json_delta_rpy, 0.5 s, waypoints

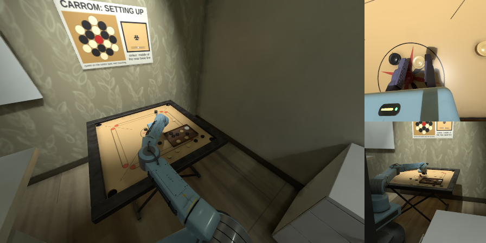R 878 63 534, 74 17 -64, 23 -97 0, 37. Base. Camera 22 152 1132, 77 -30 -56, -36 -93 0

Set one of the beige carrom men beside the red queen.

{"arm": {"position": {"x": -0.7, "y": 1.2, "z": -15.6}}, "base": {"forward": -0.3, "left": -0.1, "turn_left": 0.0}}
